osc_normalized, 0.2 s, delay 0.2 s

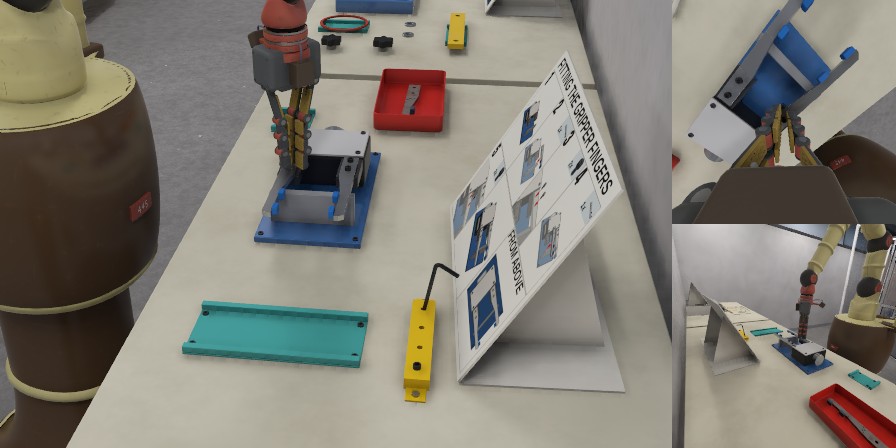R 463 38 90, 0 0 -100, -52 -86 0, 8. Base. Camera 984 -1097 691, -32 80 -50, 93 36 -1

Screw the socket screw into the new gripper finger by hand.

[-0.007, -0.007, 0.000, 0.011, -0.007, -0.442, 0.89, 0.000, 0.000, 0.000]
